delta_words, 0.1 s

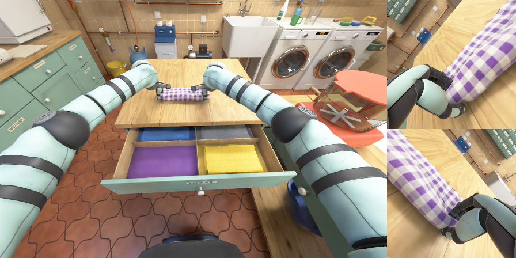R 63 405 543, 0 100 3, -5 -3 100, 11, tips 13 31 103, 17 53 104, 4 57 104. L -162 404 544, 0 100 3, 5 3 -100, 30, tips 13 -18 104, 18 -60 105, 4 -61 105. Base. Head -3 34. Camera 1237, 1 77 64, 100 -1 0

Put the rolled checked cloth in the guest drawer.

R down 2 away 1 tipaway 0 open 9t499492502i500503501m500499501 L down 3 away 1 tipaway 0 close 26t501481495i500511497m500506498 B500500500 E500501
